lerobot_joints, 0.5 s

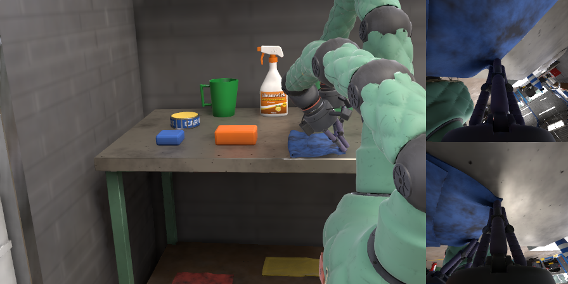R joints 76 7 13 96 -20 48 -35, 98 -677 897, -17 -1 -99, -47 -88 9, 6. L joints -72 80 10 41 32 70 47, 96 -526 899, -56 -18 -81, -15 -94 32, 5. Torso joints 166. Camera 225 850 1322, 17 -94 -28, -98 -17 -5
{"right_j1.pos": 76.2, "right_j2.pos": 7.2, "right_j3.pos": 13.5, "right_j4.pos": 95.6, "right_j5.pos": -19.5, "right_j6.pos": 47.5, "right_j7.pos": -34.5, "right_grip.pos": 6, "left_j1.pos": -72.2, "left_j2.pos": 80.5, "left_j3.pos": 9.7, "left_j4.pos": 40.7, "left_j5.pos": 31.9, "left_j6.pos": 70.4, "left_j7.pos": 47.0, "left_grip.pos": 5, "t1.pos": 165.9}

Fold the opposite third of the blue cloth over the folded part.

{"right_j1.pos": 71.6, "right_j2.pos": 5.4, "right_j3.pos": 11.2, "right_j4.pos": 94.0, "right_j5.pos": -15.9, "right_j6.pos": 53.0, "right_j7.pos": -34.0, "right_grip.pos": 0, "left_j1.pos": -69.8, "left_j2.pos": 76.4, "left_j3.pos": 8.9, "left_j4.pos": 41.5, "left_j5.pos": 28.2, "left_j6.pos": 70.8, "left_j7.pos": 45.5, "left_grip.pos": 4, "t1.pos": 166.0}
